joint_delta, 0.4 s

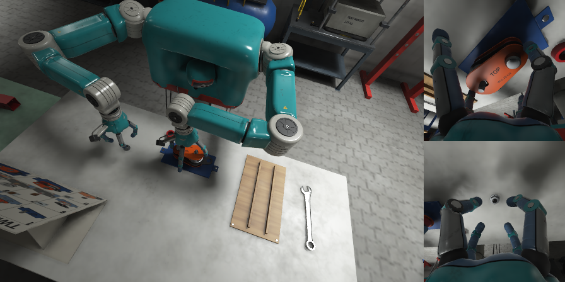R joints 72 51 -64 113 85 -93 -144, 408 -171 79, 0 0 -100, -77 -64 0, 59, tips 0 -36 123, 36 0 123, 0 36 122, -36 0 123. L joints 82 30 -74 108 -95 97 4, 366 72 69, 0 14 -99, 1 -99 -14, 118, tips 0 66 124, 87 0 116, 0 -66 124, -85 0 117. Torso joints 433. Base. Camera 731 187 703, -57 -6 -82, -29 95 13

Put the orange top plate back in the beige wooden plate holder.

R500499500500500500500501t500500500i500500500m500500500r500500500 L494509505509497490498485t500480503i493500504m500530502r503500502 B500500500
